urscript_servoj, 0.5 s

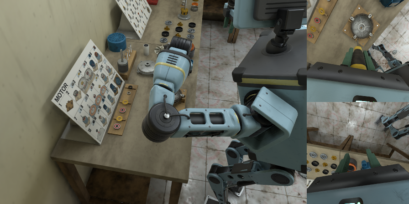R joints 130 71 -81 119 106 -108 0, 396 -352 231, 0 0 -100, -76 64 0, 50. L joints 133 52 -85 124 106 -89 -147, 408 182 224, 12 -14 -98, -66 -75 3, 29. Torso joints 423. Base. Camera 51 856 927, 38 -55 -74, -82 -58 1
servoj([2.2707, 1.2428, -1.4143, 2.0705, 1.8525, -1.8784, 0.0082]) # right
rq_move(138) # right
servoj([2.3166, 0.9055, -1.4845, 2.1690, 1.8451, -1.5605, -2.5604]) # left
rq_move(188) # left
set_torso([0.423])
set_base([0.000, 0.000, 0.0000])

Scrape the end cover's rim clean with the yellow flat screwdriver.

servoj([2.2691, 1.2409, -1.4156, 2.0651, 1.8509, -1.8783, 0.0048]) # right
servoj([2.1750, 1.0298, -1.4709, 2.2264, 1.7435, -1.3974, -2.8381]) # left
rq_move(255) # left
set_base([0.000, 0.000, -0.0004])
